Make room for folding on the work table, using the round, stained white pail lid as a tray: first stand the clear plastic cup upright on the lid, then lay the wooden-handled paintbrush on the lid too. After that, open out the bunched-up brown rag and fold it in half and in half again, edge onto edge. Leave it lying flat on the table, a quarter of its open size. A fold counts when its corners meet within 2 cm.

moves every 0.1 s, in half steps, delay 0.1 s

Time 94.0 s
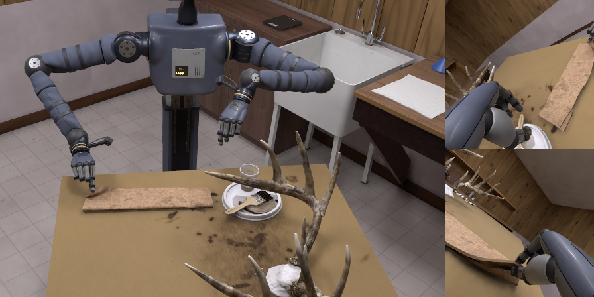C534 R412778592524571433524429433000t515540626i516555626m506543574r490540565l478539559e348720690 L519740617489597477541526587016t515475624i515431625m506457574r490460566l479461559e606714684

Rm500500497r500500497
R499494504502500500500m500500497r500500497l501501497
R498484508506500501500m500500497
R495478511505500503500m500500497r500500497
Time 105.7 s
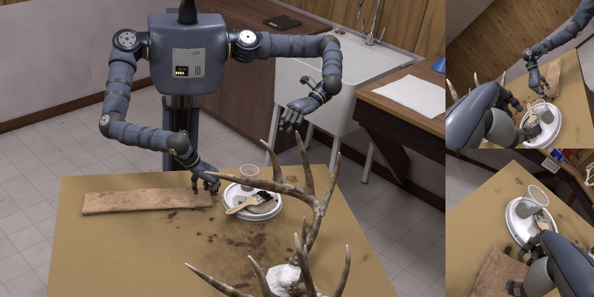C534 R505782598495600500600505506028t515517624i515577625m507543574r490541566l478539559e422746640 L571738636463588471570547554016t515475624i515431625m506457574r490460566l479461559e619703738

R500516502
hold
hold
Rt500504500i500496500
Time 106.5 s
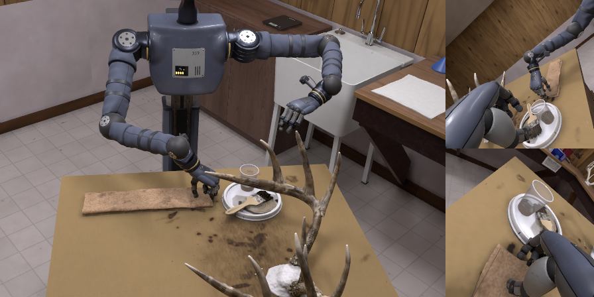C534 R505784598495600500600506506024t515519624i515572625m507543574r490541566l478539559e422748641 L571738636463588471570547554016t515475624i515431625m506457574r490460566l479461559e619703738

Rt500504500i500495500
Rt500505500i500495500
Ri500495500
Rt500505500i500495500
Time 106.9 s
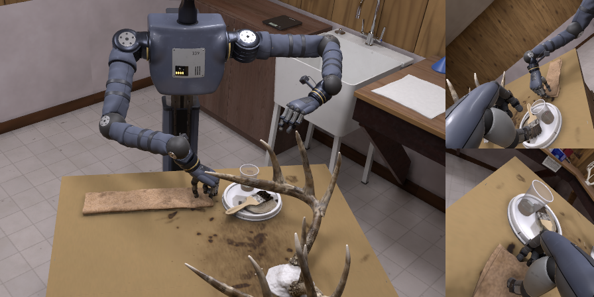C534 R505784598494600500600506506020t515520624i515566626m507543574r490541566l478539559e422748641 L571738636463588471570547554016t515475624i515431625m506457574r490460566l479461559e619703738

Rt500506500i500495500
Ri500494500
Rt500507500i500494500
Rt501507500i501494500
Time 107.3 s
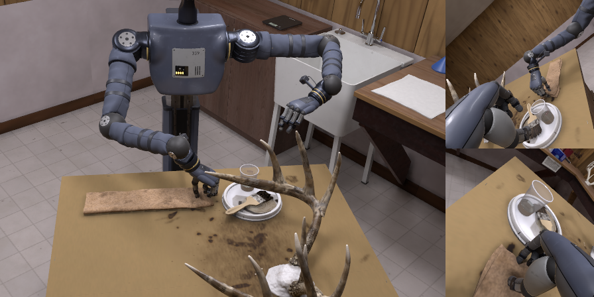C534 R505784598494600500600506506014t514523625i515560626m507543574r490541566l478539559e422748641 L571738636463588471570547554016t515475624i515431625m506457574r490460566l479461559e619703738

Rt501508500i501493500
Rt501503499i501493499
Ri501492499
Ri501493498
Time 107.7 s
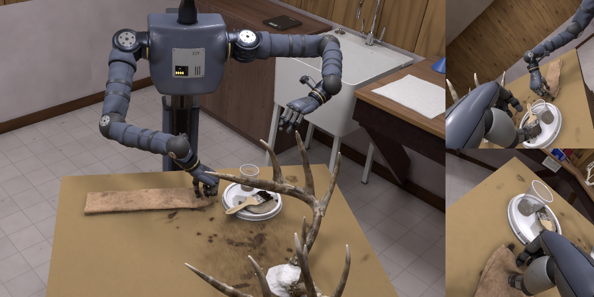C534 R505784598494600500600506506008t515526625i516554626m507543574r490541566l478539559e422748641 L571738636463588471570547554016t515475624i515431625m506457574r490460566l479461559e619703738

hold
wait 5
Ri500500501
Rt501510499i501496499m500500499
Rt501516497i502490496m500500497r500500497l501500498
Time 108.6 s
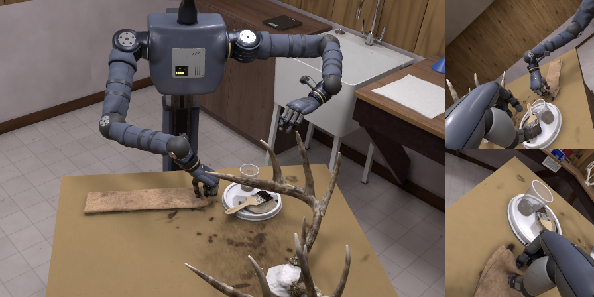C534 R505784598495600500600505506006t515525624i517549625m507543574r490541566l478539559e423748641 L571738636463588471570547554016t515475624i515431625m506457574r490460566l479461559e619703738

Rt502522494i503483492
Rt502521494m500500497r500500497l501501497
Rt501520494m500500497r500500497
Rm500500497l501500498
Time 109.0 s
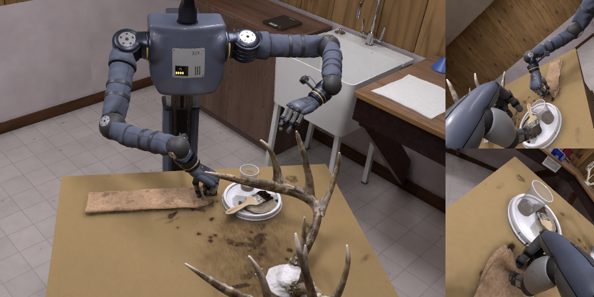C534 R505784598495600500600505506001t515529624i518547624m507544571r490541563l479540557e422748641 L571738636463588471570547554016t515475624i515431625m506457574r490460566l479461559e619703738

Rm500500497r500500497l500500498
R498498500m500500497l500500498
R490470498501498496500m500500497r500501497l500500498
R482440498499498494500m500500497l500501498e476480489
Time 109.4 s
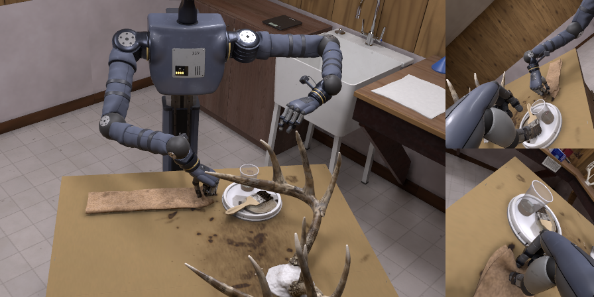C534 R505784598495600500600505506001t515530624i518548624m507544567r490540560l479540554e422748641 L571738636463588471570547554016t515475624i515431625m506457574r490460566l479461559e619703738

R476424497499496494500m500500497r500501497l500501498e472472486
R476426497501496494500m500501498l500501498
R486454497501496496500m500501498r500501498
R496486499500498498500m500501499
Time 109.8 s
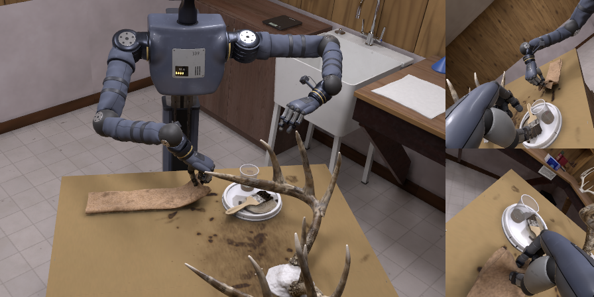C534 R501769597499600499600501509000t515530624i518548624m507544564r490541557l478541552e417743638 L571738636463588471570547554016t515475624i515431625m506457574r490460566l479461559e619703738

Rr500502499
R500500500
hold
R494496501
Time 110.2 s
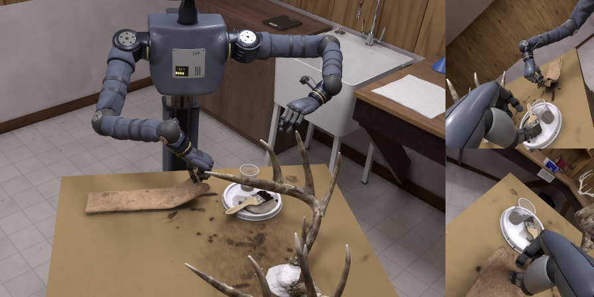C534 R500768597500600500600500510001t515530624i518548624m507545563r490543556l478541551e417742638 L572738636463588471570547554016t515475624i515431625m506457574r490460566l479461559e619703738

R462474494501500496500
R429450488502500492500
R411446487502500492500
R407452486502500490500
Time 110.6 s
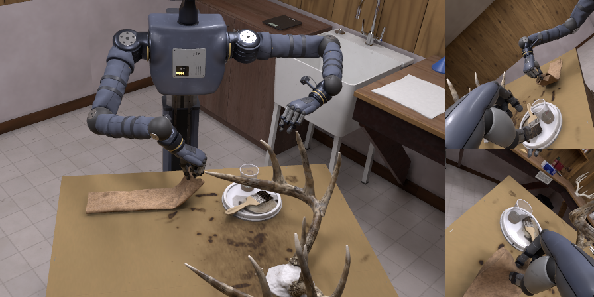C534 R493762596503600500599497510001t515531624i518548625m507545563r490543556l478541551e411741638 L572738636463588471570547554016t515475624i515431625m506457574r490460566l479461559e619703738

R405464485503500486500
R401476482501502484500
R397490484501502484500
R395498483502502482500
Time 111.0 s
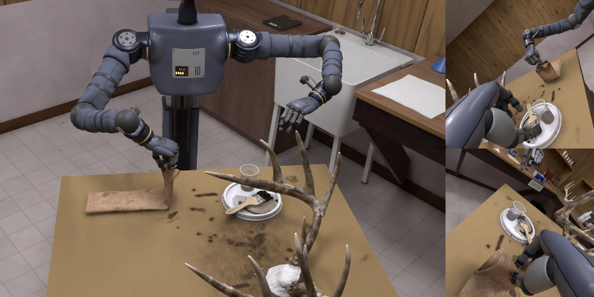C534 R472754593513599501599487509001t515531624i518548625m507545563r490543556l478541551e397740642 L571738636463588471570547554016t515475624i515431625m506457574r490460566l479461559e619703738

R395512483502502480500
R399524484502502480500
R405540485503502478500
R409550484503502476500
